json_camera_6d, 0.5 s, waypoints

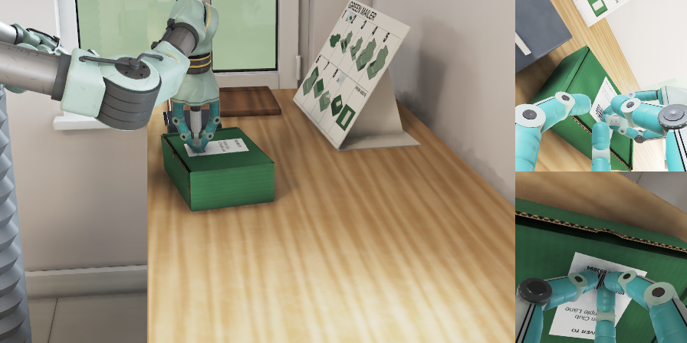R -114 -55 1570, 0 88 47, -4 -47 88, 7, tips 0 -12 146, 8 8 147, -6 9 148. L -224 -136 1618, 94 25 24, 31 -91 -28, 23, tips 0 19 147, 17 -10 146, -17 -10 146. Base. Camera 1355, 0 -94 -34
{"right": {"position": [-0.114, -0.055, 1.570], "rotation": [-0.999, 0.024, -0.038, -0.045, -0.470, 0.881], "gripper": 0.007, "thumb": [0.000, -0.012, 0.146], "index": [0.008, 0.008, 0.147], "middle": [-0.006, 0.009, 0.148]}, "left": {"position": [-0.224, -0.136, 1.618], "rotation": [-0.144, -0.335, 0.931, 0.312, -0.908, -0.279], "gripper": 0.023, "thumb": [0.000, 0.019, 0.147], "index": [0.017, -0.010, 0.146], "middle": [-0.017, -0.010, 0.146]}, "base": [0.000, 0.000, 0.000]}

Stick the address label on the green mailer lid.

{"right": {"position": [-0.102, -0.054, 1.579], "rotation": [-0.999, 0.019, -0.040, -0.044, -0.469, 0.882], "gripper": 0.002, "thumb": [0.000, -0.008, 0.147], "index": [0.006, 0.008, 0.147], "middle": [-0.005, 0.010, 0.148]}, "left": {"position": [-0.224, -0.135, 1.619], "rotation": [-0.144, -0.335, 0.931, 0.312, -0.908, -0.278], "gripper": 0.023, "thumb": [0.000, 0.018, 0.146], "index": [0.017, -0.010, 0.146], "middle": [-0.017, -0.010, 0.147]}, "base": [0.000, 0.000, 0.000]}
